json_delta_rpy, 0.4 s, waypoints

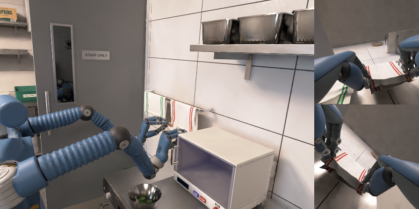R 948 -186 367, 96 -18 24, -23 4 97, 0, tips 27 64 198, 40 83 201, 8 79 199, -22 81 194. L 953 27 368, 88 -41 24, 21 -11 -97, 0, tips 26 -66 198, 39 -85 201, 7 -78 199, -22 -81 194. Camera 90 -1157 859, 54 81 -23, 84 -54 4

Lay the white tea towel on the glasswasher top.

{"right": {"position": {"x": -66.4, "y": -1.3, "z": 141.4}, "rotation": {"roll": 1.8, "pitch": 9.7, "yaw": 2.6}, "thumb": {"thumb_x": 3.3, "thumb_y": 31.4, "thumb_z": -12.8}, "index": {"index_x": -3.8, "index_y": -20.9, "index_z": -8.8}, "middle": {"middle_x": 0.2, "middle_y": -7.4, "middle_z": -4.1}}, "left": {"position": {"x": -70.5, "y": -1.7, "z": 140.2}, "rotation": {"roll": 4.5, "pitch": 8.8, "yaw": 5.0}, "thumb": {"thumb_x": 4.0, "thumb_y": -31.2, "thumb_z": -13.0}, "index": {"index_x": -2.7, "index_y": 22.4, "index_z": -9.1}, "middle": {"middle_x": 0.8, "middle_y": 6.5, "middle_z": -3.2}}}
